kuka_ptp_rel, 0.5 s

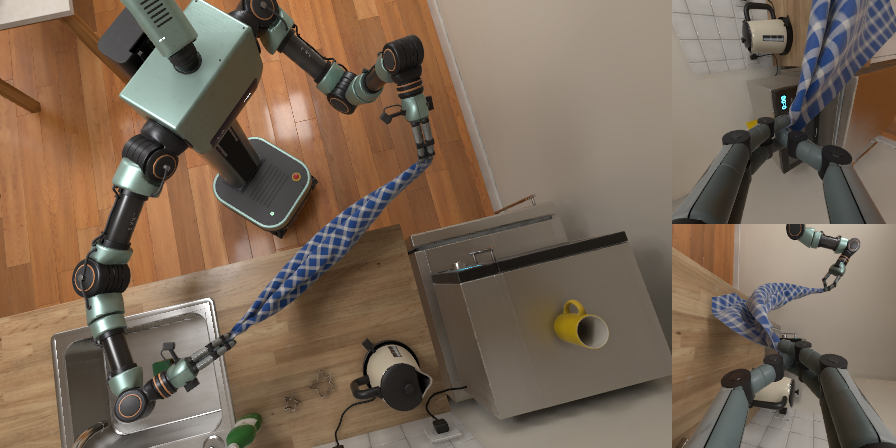R joints 15 78 60 149 -98 -83, 469 -524 278, 39 89 -25, 12 22 97, 0, tips 0 3 143, 12 1 146, -12 6 147. L joints 57 1 104 33 -106 -24, 650 121 374, 68 -51 -53, -29 48 -83, 0, tips 0 -1 142, 12 -1 147, -12 -2 147. Torso joints 723. Camera 627 -266 1225, -9 14 -99, 85 52 0

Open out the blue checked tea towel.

R: PTP_REL {A1 -5.38, A2 -0.29, A3 -2.45, A4 -1.91, A5 7.66, A6 -5.30}
L: PTP_REL {A1 2.56, A2 -6.81, A3 -11.54, A4 -5.68, A5 8.81, A6 -4.68}
